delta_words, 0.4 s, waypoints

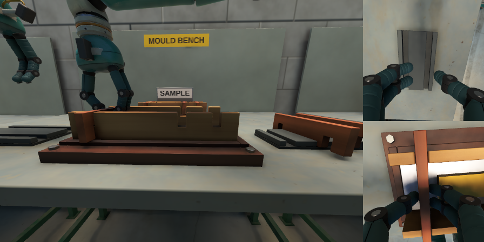R -162 36 275, 6 100 2, 100 -6 -4, 12, tips 0 -15 145, 12 15 147, -12 15 146. L -384 -47 281, 0 100 0, -3 0 -100, 31, tips 0 25 145, 12 -24 147, -12 -24 147. Base. Camera 106, 0 20 98, 100 0 0

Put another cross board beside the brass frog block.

R right 22 up 40 away 1 tipaway 0 open 16t500491500i500508500m500508500 L right 0 close 1t500500500i500500500m500500500 B500500500
